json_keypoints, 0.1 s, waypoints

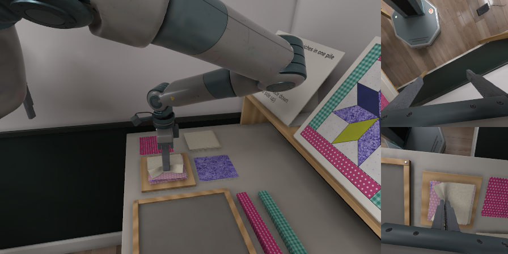R 434 -258 39, 0 0 -100, 96 29 0, 4. L 443 277 193, 0 0 -100, 0 100 0, 128. Base. Camera -222 -438 598, 85 13 -51, 15 -99 1
{"right": {"points": [434.2, -257.0, 158.8, 423.2, -260.9, 38.8, 445.8, -254.1, 38.8]}, "left": {"points": [443.0, 276.5, 313.4, 442.8, 350.5, 193.4, 442.8, 202.5, 193.4]}, "base": [0.0, 0.0, 0.000]}

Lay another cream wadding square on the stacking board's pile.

{"right": {"points": [435.3, -256.8, 156.8, 423.5, -260.8, 36.9, 445.5, -254.2, 36.7]}, "left": {"points": [442.7, 276.9, 313.1, 442.6, 350.8, 193.1, 442.7, 202.8, 193.1]}, "base": [-0.1, -0.3, 0.000]}
